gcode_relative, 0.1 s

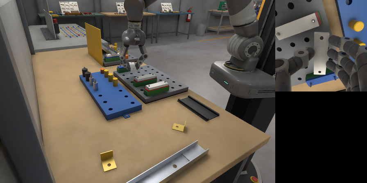R 591 -69 979, 3 0 -100, 100 1 3, 25, tips 0 -25 175, 30 23 178, 0 23 177, -30 23 178. Base. Camera 677 758 1282, -12 -87 -48, -99 12 3

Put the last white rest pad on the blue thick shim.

G91 G1 X2.6 Y-13.9 Z0.4 A0.1 B0.0 C-6.8 S10.1
